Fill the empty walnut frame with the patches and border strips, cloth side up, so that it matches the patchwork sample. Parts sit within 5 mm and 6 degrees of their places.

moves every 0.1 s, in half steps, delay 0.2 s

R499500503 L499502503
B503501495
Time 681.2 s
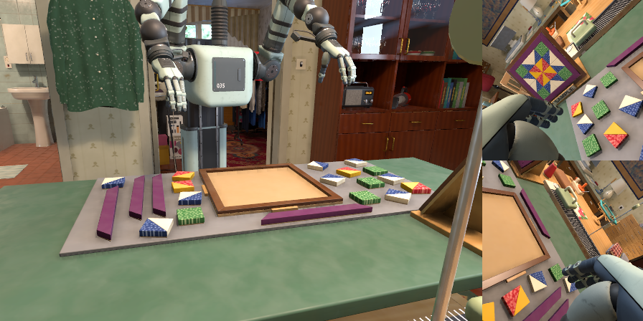C516 R457520449500600501552501415081t513490603i518589604m503589605r489590602e448426519 L567504486500600500447500585081t513510603i518411604m503411605r489410602e544429573

B510504483
B520508467
B530512451
B538514439
B543516432
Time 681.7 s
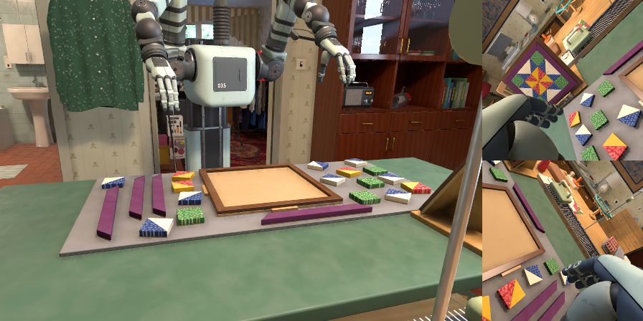C516 R451519447500600500544500410081t513490603i518589604m503589605r489590602e449427517 L563504473501600500455500589081t513510603i518411604m503411605r489410602e549429561

B544516429
R498504504 L498502504 B543515431
B538513438
B532512449
B522509463
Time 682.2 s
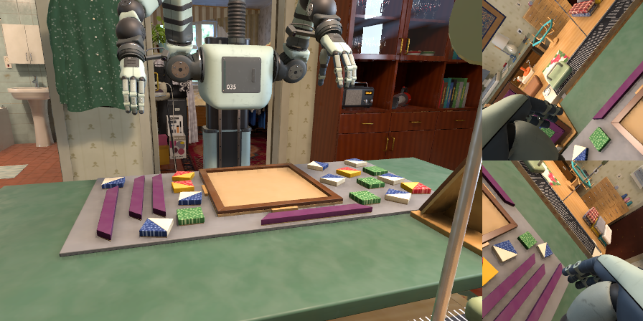C516 R435520439500600501521501402081t513490603i518589604m503589605r489590602e449426509 L550504437500600500478500598081t513510603i518411604m503411605r489410602e558429527

B513505479
hold
hold
hold
hold
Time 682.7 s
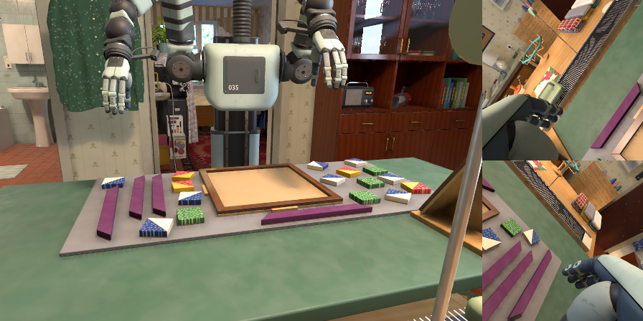C516 R430520439500600501514500401081t513490603i518589604m503589605r489590602e449426507 L544504428500600500485500599081t513510603i518411604m503411605r489410602e558429517

hold
hold
Lr500501500
Li501500500m501500500r500517501
Li502500500r501544490
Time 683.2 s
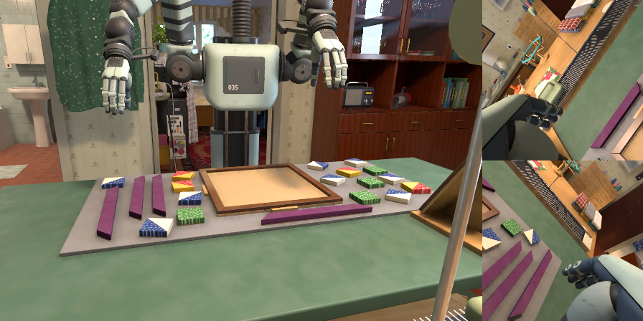C516 R430520438500600501514501401081t513490603i518589604m503589605r489590602e449426506 L545504428500600500485500599081t513510603i518411604m503411605r489410602e558429517

Lm502500500r502553464
Lr502537456
hold
Lr501502487
Lr500500495
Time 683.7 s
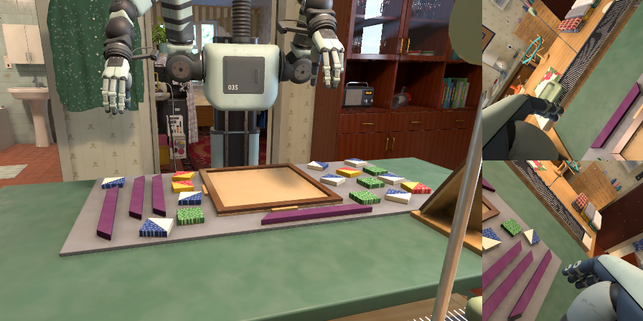C516 R430520438500600501514501401081t513490603i518589604m503589605r489590602e449426506 L545504428500600500485500599081t513510603i520411604m505411605r491466562e558429517

Lr500500496
Rr500499500
Ri501500500m501500500r500483501
Ri502500500r501456489
Rm502500500r502447464
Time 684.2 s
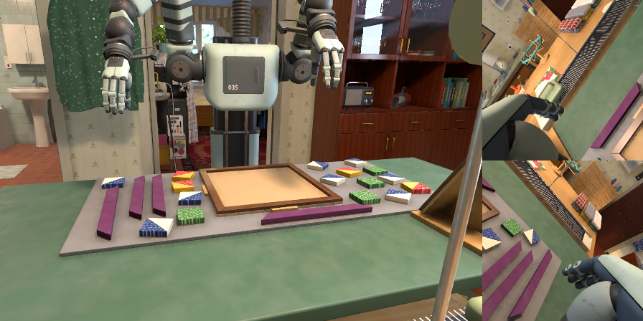C516 R430520438500600501514501401081t513490603i518589604m503589605r489586603e449426506 L544504428500600500485500599081t513511603i520411604m505411605r492467555e558429517

Rr502464455
Rr501487466
hold
Rr500500495
R501502502500502500500t500501500i500496501m500498500 L501502502t500498501i500504501m500502500
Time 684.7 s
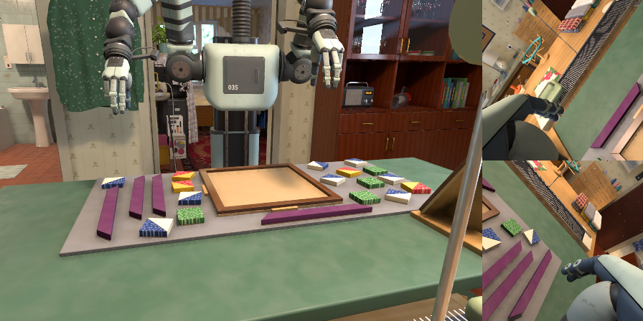C516 R430520438500600501514501401081t513490603i520589604m505589605r491534558e449426506 L544504428500600500485500599081t513511603i520411604m505411605r492467555e558429517

R503510493500510500500t500505501i500492501m500495500 L500516493t500495501i500508501m500505500
R504522481500522500500t500508501i500490501m500492500 L498538482500498500500t500492501i500510501m500508500
R505540461500542500500t500510501i500489500m500490500 L496570462500496500500t500490501i500511500m500510500
R506554445500558500500t500511500i500490500m500489500 L494594446500494500500t500490500i500510500m500511500
R506562438498564501500t500511500i500489500m500489500 L493606440500492500500t500489500i500511500m500511500
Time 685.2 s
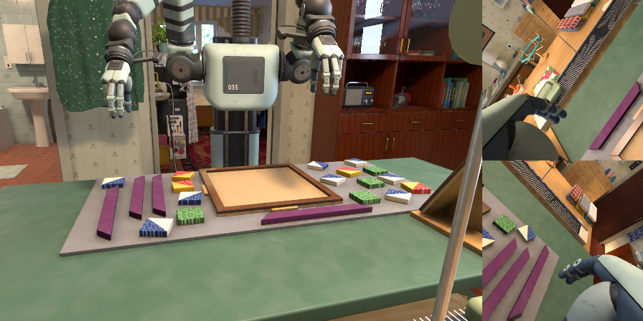C516 R430524434500600501497501400070t513497604i520578606m505582605r491534556e454429501 L544511424501600500484500599070t513503605i520422606m505418605r492467555e557433510

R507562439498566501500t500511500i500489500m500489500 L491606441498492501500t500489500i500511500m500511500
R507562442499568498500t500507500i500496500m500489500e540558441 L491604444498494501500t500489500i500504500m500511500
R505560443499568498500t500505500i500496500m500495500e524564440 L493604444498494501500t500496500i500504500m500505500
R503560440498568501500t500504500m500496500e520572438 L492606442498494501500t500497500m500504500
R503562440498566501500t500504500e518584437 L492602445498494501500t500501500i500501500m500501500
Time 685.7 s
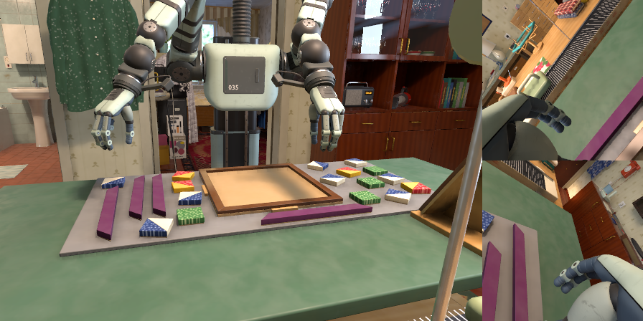C516 R431540417501600501441501419042t513511604i520566606m505566605r491534556e466444485 L542539407500600501478499597041t513488605i520434606m505434605r492467555e551453490

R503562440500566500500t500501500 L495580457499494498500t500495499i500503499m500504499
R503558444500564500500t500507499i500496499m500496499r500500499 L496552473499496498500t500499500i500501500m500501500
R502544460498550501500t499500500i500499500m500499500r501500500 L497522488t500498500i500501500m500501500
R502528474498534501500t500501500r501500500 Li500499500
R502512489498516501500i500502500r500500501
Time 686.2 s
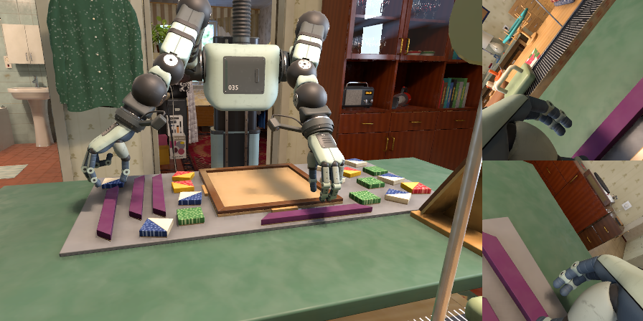C516 R432555402500600500407500463033t513516604i520562605m505562605r492534555e468466470 L540557397500600500474500597036t513486604i520437605m505437605r492467555e547472481

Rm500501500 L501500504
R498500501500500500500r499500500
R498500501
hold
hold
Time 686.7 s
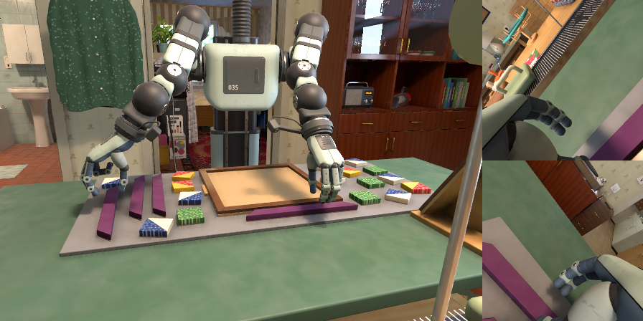C516 R432556400500600500404500471036t513515604i520564605m505563605r491534556e468471469 L540557397500600500474500597036t513485605i520436605m505437605r492467555e547472481

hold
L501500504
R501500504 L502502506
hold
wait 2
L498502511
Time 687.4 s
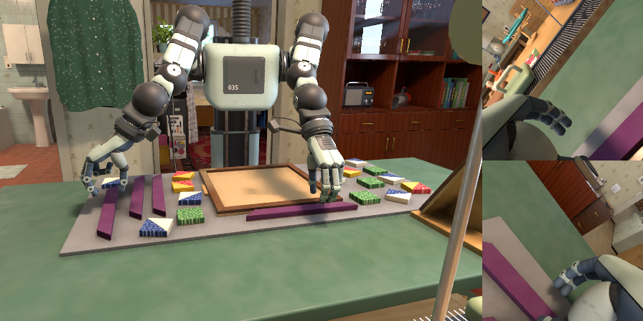C516 R432556400500600500404500471036t513515604i520564605m505564605r491534556e468470469 L540557397500600500474500597036t513485605i520436605m505437605r492467555e547471481

L495506518498502501500t500494499i500502500m500502499
L495520521t500498500i500501500m500501500
L495532518501502502500t500497500m500501500
L498534511t500492499i500504500m500504500r500499499
L501526504t500499500i501500500m500500501r500499500
L499518503t500502500i501500500
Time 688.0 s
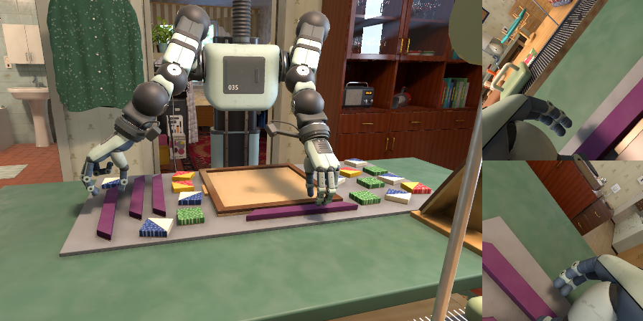C516 R432556400500600500404500470036t513515604i520564605m505564605r491534556e468470469 L539562401499600500475500597032t513482604i520437605m505438605r492467555e548472481

L499512503i500499500m500498500r500500501
L501508502t500504500
L502508499
L503510498t500503501
L502512499t500503501
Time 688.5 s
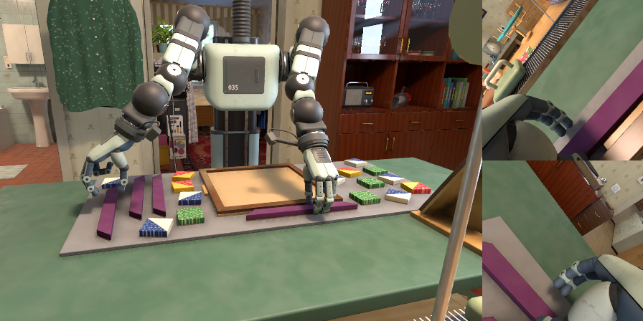C516 R432556400500600500404500470036t513515604i520564605m505564605r491534556e468470469 L539565401499600500475500597031t513482604i520438605m505438605r492466556e547474480

L503514501
L501516502
hold
Lt500499500
hold
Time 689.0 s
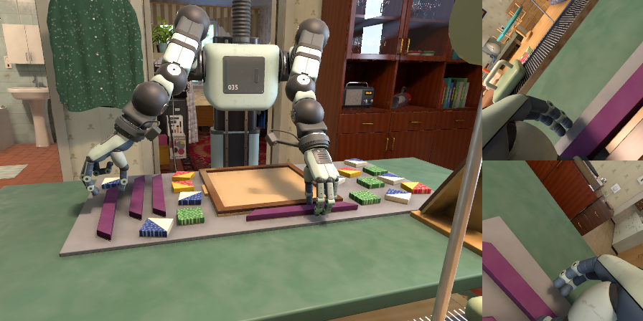C516 R432556401500600500404500470036t513515604i520564605m505564605r491534556e468470469 L539565400499600500475500597034t512485604i520438605m505438605r492466556e547476480

Lt501498501
L502512503t501497501
L502502503
L502492503t501496500
L502484503t501497500
L501478502497500499500t501497500
L501484504t500500499
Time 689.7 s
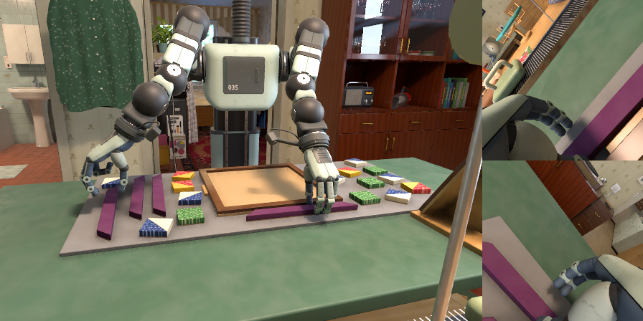C516 R432556400500600500404500471036t513515604i520564605m505564605r491534556e468470469 L539564400499600501476499597032t513483605i520438605m505438605r492466556e548474480

hold
Lt499502500
hold
L499500503
L496492508500502500500
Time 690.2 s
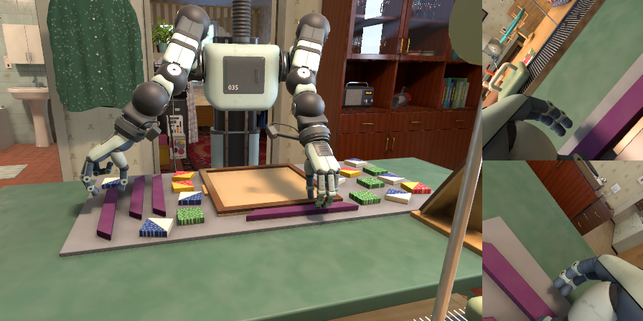C516 R432556400500600500404500470036t513515604i520564605m505564605r491534556e468470469 L540561400500600500476500597032t513483604i520438605m505438605r492466556e548472481

L493486514
L496490512499502498500
L499496506
hold
hold
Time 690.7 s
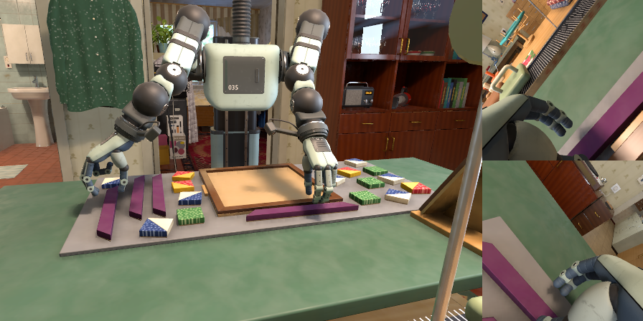C516 R432556400500600500404500471036t513515604i520564605m505564605r491534556e468470469 L539559402500600500477501597033t512483605i520438605m505438605r492466556e547469482

L499512498501500502500
L497522495
L498526497
L499522498
L500518500
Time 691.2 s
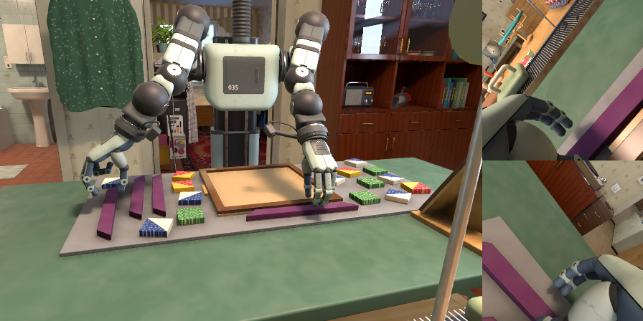C516 R432556400500600500404500470036t513515604i520564605m505564605r491534556e468470469 L538562401500600500477500597033t512483605i520438605m505438605r492466556e547473481

L501512502
L501508502
L502506499
L502508496
L502510496
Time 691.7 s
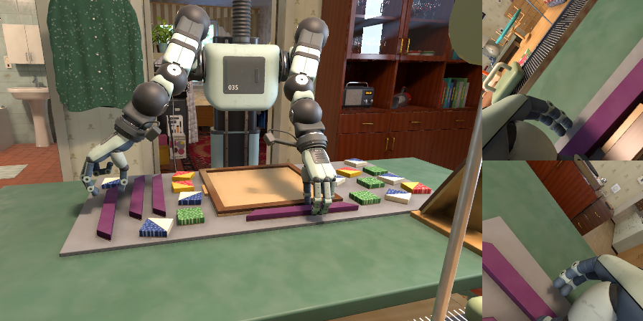C516 R432556400500600500404500471036t513515604i520564605m505564605r491534556e468470469 L538565400500600500477500597033t512484605i520438605m505438605r492466556e547475480

L502510499t501497499
L501512502
Lt501494499
L501504502500500500500t500498500
hold
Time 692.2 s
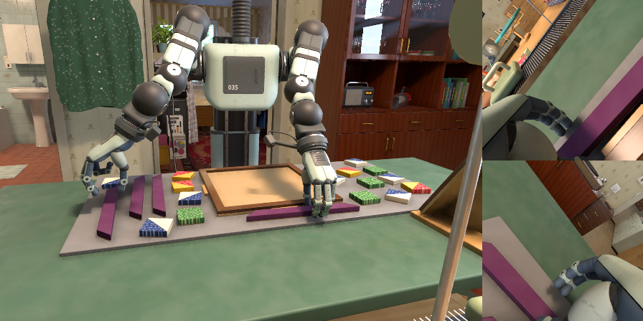C516 R432556400500600500404500471036t513515604i520564605m505564605r491534556e468470469 L538567399500600501477499597033t513483604i520438605m505438605r492466556e547477479

Lt500501500
Lt500501500
hold
Lt500497500i500503500m500503500
Lt500494500i500506500m500507500
Lt500491500i500504500m500505500
Lt500497500i500504500m500505500
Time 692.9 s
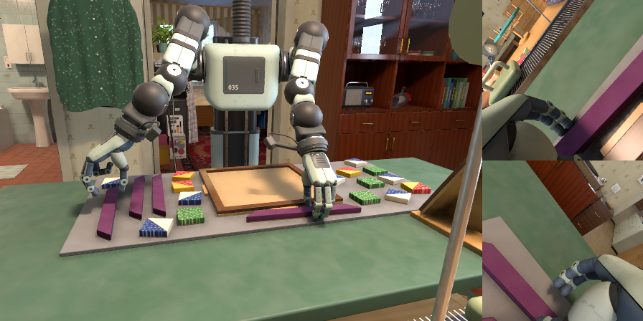C516 R432556400500600500404500471036t513515604i520564605m505564605r491534556e468470469 L538567399500600501477499597029t513482604i520440605m505439605r492466556e547477479

Lt500502500i500504500m500499500
Lt500498499i500501500m500502499
Lt501489497i499503499m500505498r500500498
Lt502482495i499505498m500508497
L501490502i499507498r500500497
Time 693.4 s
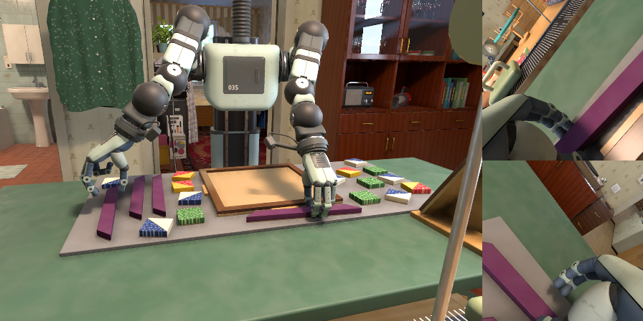C516 R432556400500600500404500470036t513515604i520564605m505564605r491534556e468470469 L538567399500600501477499597022t513478604i520444605m505443605r492466555e547477479

L501470502t501485496m499508497
L495462506500504500500r500500498
L483468514500514500500r500500498
L466480525500530500500r500500498
L449488535499548498500
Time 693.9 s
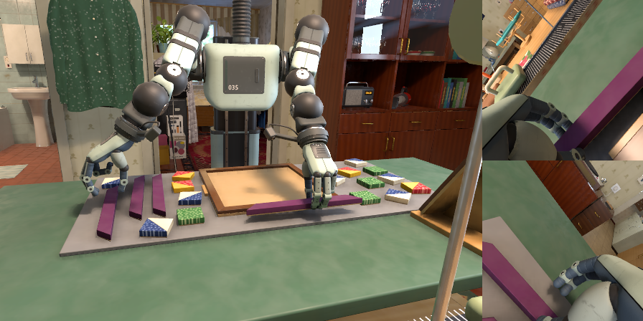C516 R432556400500600500404500471036t513515604i520564605m505564605r491534556e468470469 L537561400500600501481499598020t513477604i520444605m505444605r492466552e547471481

L436492544498558501500r500500498
L432496546498562501500
L432498546500562500500
L432500546500562500500r500499498
L431500547501562502500
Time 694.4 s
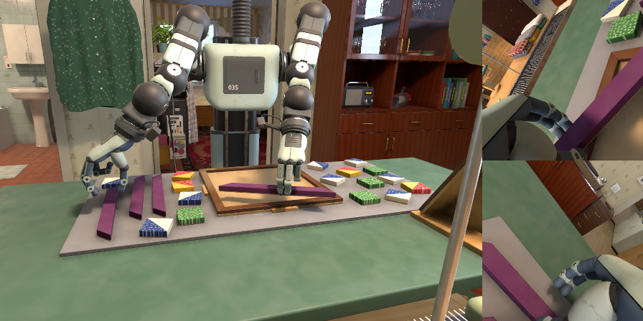C516 R432556400500600500404500471036t513515604i520564605m505564605r491534556e468470469 L521559411501600500531500595020t513476604i520444605m505444605r492466549e548464484

L433502548501562502500
L435502547500562500500
L432502546500562500500t500485496r500499499
L432500546501562502500
L432498546501562502500
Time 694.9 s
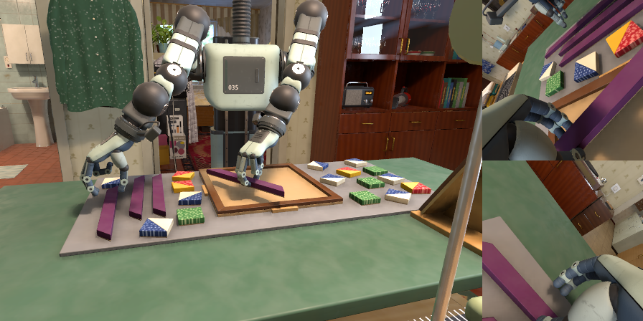C516 R432556400500600500404500471036t513515604i520564605m505564605r491534556e468470469 L503559422501600500578499563020t513476604i520444605m505444605r492465547e545464484

L443498541498552501500
L458500531498538501500
L476500519501522502500
L491500508
hold
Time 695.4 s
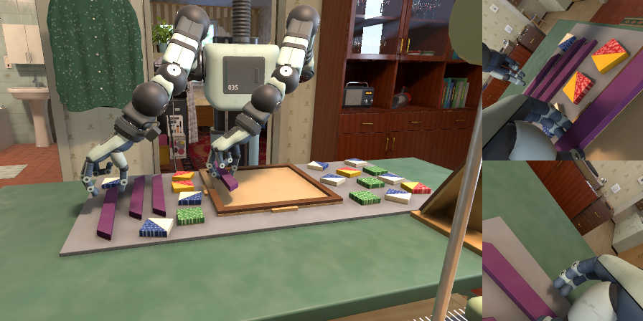C516 R432556400500600500404500471036t513515604i520564605m505564605r491534556e468470469 L490558431500600500596500527020t512476604i520444605m505444605r492464547e541467483

hold
R498518501499500498500 L502512503500496500500
R496536501 L502522503503494501500
R497542502 L502526503
R499536503 L501522502
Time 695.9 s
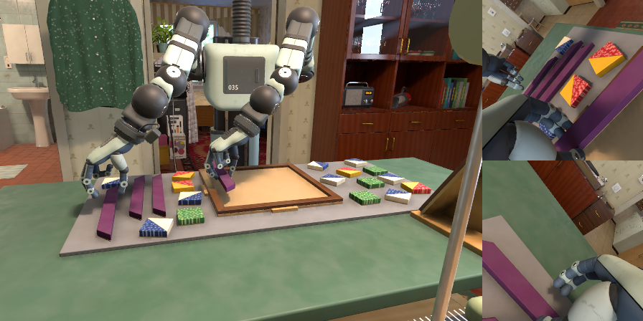C516 R431560400500600500404500470036t513515604i520564605m505564605r491534556e467473468 L490560431500600501596500528020t512476604i520444605m505444605r492464547e541469483

R502524503 L495514506500498500500e504512495
R501514504 L490506510e505506497
R499508503 L491502508e506504498
L495502506e509506496
L498504504504502502500e508512494
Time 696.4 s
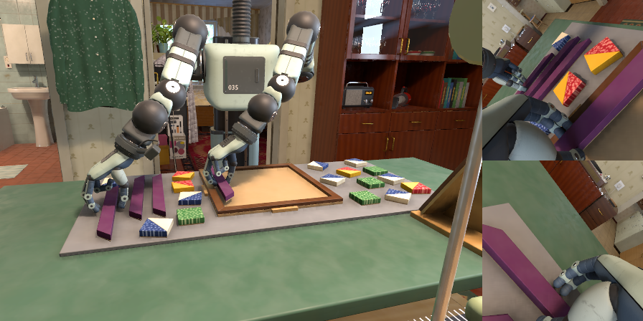C516 R431566400501600500404500470036t513515604i520564605m505564605r491534556e466477466 L488564432500600502596500529020t512476604i520444605m505444605r492464547e542471482

L500502500507502503500
L503504501
L501502502
hold
hold
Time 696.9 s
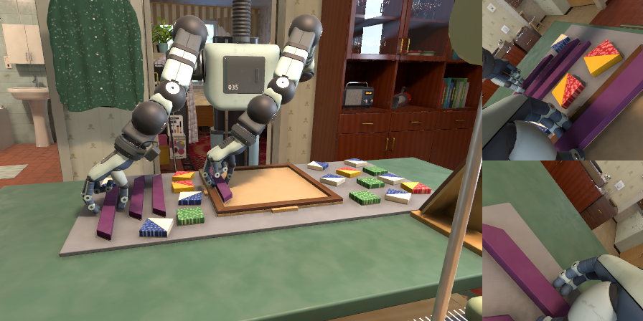C516 R431566400500600500404500470036t513515604i520564605m505564605r491534556e466477466 L488564432499600505596500528020t512477604i520444605m505444605r492464547e543473481

Rt500503500i500497500m500497500 Lt500492498i500504499m500504499
Rt500507500i500494500m500493500 Lt501500500i500501500m500501500
Rt500510500i500491500m500490500 Lt500501500i500499500m500499500
Rt500501500i500499500m500499500
Rt500506499i500498500m500497499r500500499 Lt500500499i500498500m500498500
Rt501512497i500496499m500495498r500500497 Li500498500m500498500
Rt501517495i499492498m500492497 Lt500504500i500495500m500494500
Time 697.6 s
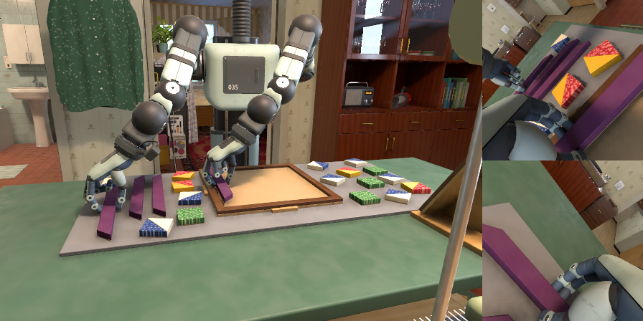C516 R431566400500600500404500470024t513521605i520558605m505558605r491534556e466477466 L488564432499600505596500528024t512479604i520443605m505443605r492464547e543473481

Lt500505500i500496500m500493500r500501504
Ri499492498m499491497r500500498
Rr500500498 Lm500498500r500500505
R502488503r500500498 L501498502t500501501m500499501r500501505
R502470503r500500498 L499496503m501500501
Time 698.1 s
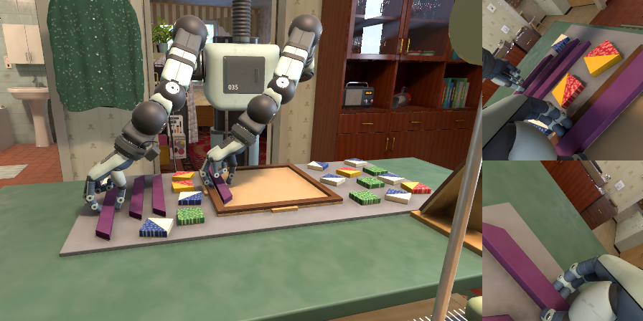C516 R431566400500600500404500470020t513524604i520557605m505557605r491534552e466477466 L488564432499600505596500528034t512483604i520438605m505436605r492465550e543473481

R508460509500496500500 L499488503m500501500r500501503
R522466521500488500500t501515495r500501498 L501480504m500502500
R547478541500474500500 L511478502
R574488563500460500500e530436540 L530482499497500499500
R592492578498450501500t501515496r500501498e514430541 L560490493494500499500
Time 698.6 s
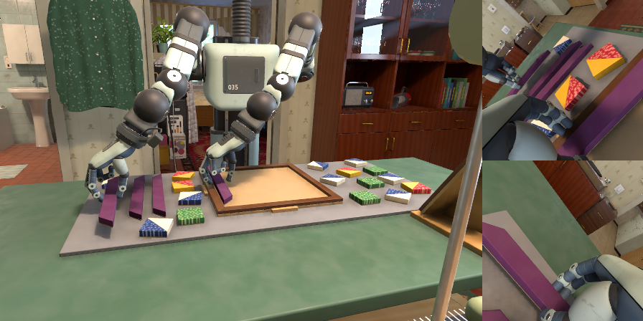C516 R434559403500600500406500465020t513524604i520556605m505556605r491534549e470467471 L487561432499600505596500528034t512484605i520438605m505437605r492466555e543470482

R597494582498446501500e494434538 L591494489
R597498582500446500500e487446531 L612496484496500498500
R597500582502448499500e493458529 L621500483496500498500
R597500582500448500500e497468524 L621502483
R594500581500448500500e498476518 L620502484497502499500
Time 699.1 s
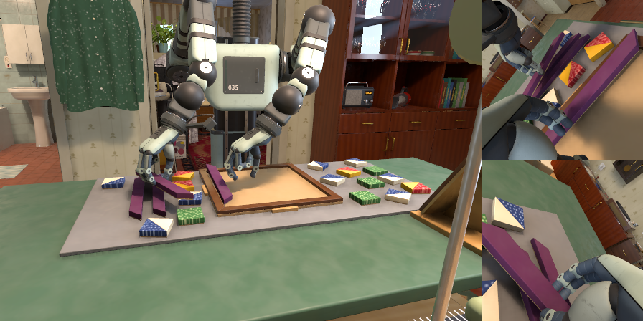C516 R458557423500600500432500426020t513524604i520556605m505556605r491536547e471451481 L509558429500600501596500529034t512484605i520438605m505437605r492466555e556466483

R595502583500446500500e496482512 L619502482
R595502583500446500500e507488514 L619502482500500500500
R594500581502448499500e508492512 L619502482
R594498581501448497500e512494514 L619500482
R594496584499448498500e510498508 L619502482
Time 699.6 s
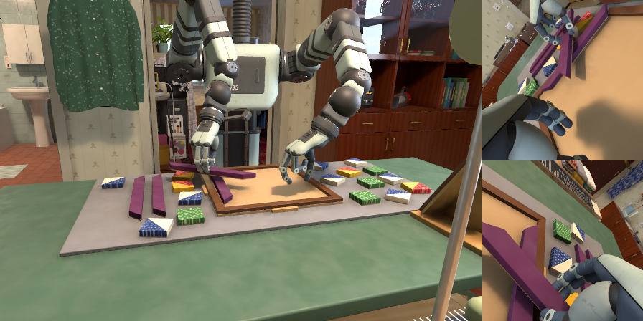C516 R483557444499600500475500403020t513524604i520556605m505556605r491536547e472446485 L540558424500600500596500528034t512484605i520438605m505437605r492466555e574471484

R594496584500446500500e512504504 L620506484
R580496571500454500500e503508493 L602508486
R557498551502468499500e502510492 L574508491
R532500529501482497500e499504496 L540506495
hold
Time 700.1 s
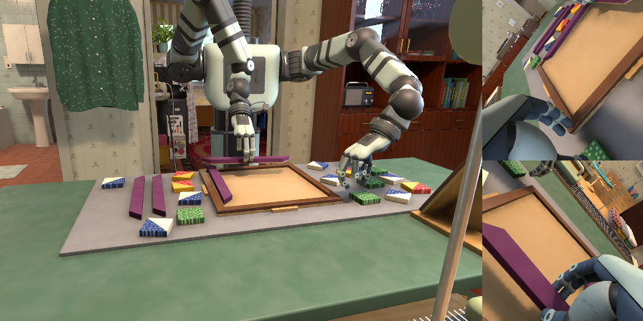C516 R506556464499600500520500402020t513524604i520556605m505556605r491536547e475447486 L570560420500600500596500528034t512484605i520438605m505437605r492466555e587484487

R499502506 L498500501
hold
R498500501500500500500
R498502501
hold
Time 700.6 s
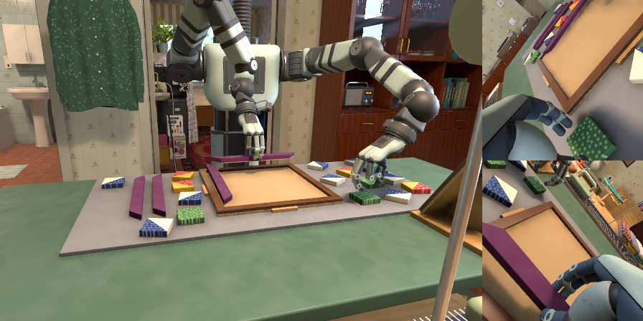C516 R509556466500600500526500403020t513524604i520556605m505556605r491536547e476447486 L573560419500600500596500528034t512484605i520438605m505437605r492466555e588486487

hold
L494500502
hold
L495500503
hold
hold
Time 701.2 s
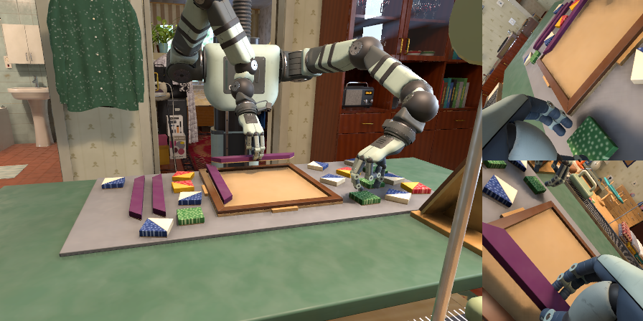C516 R509556466500600500526500403020t513524604i520556605m505556605r491536547e476448486 L573560419500600500596500528034t512484605i520438605m505437605r492466555e588485487

R496520505499498498500 L496506505t500501500i500498500m500499500
R493538507498498497500e509534474 L496510505t500505500i500495500m500495500
R493538507e503540469 L496510505t500508500i500492500m500492500
R492526503e496532473 Lt500511500i500490500m500490500
R488516503 L496506505t500509500i500491500m500491500
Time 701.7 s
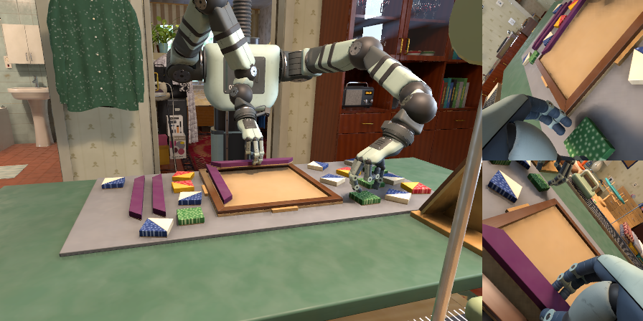C516 R508561467501600499527499404020t513524604i520556605m505556605r491536547e478453482 L573561419500600500596500528042t512488605i520433605m505433605r492466555e588486487

R480514506 L496512505
R477514506 L497524502
R477514506 L496528501
R483516507499500506500t499513496i499491498m500491497r500501500e504512495 L496524501
R487518506498500508500t500514496e507516493 L497516502
